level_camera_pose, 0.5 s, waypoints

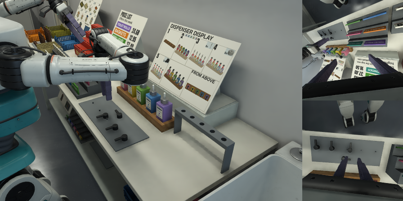R -195 519 921, 0 100 0, -49 0 87, 38. L -356 355 1237, 59 77 -22, -32 48 81, 128. Base. Camera 1445, 0 51 86, 100 0 0
R451630480500600500451500587038 L411589559559577478468548581128 B500500500

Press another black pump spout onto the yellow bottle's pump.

R449643474500600500452500588038
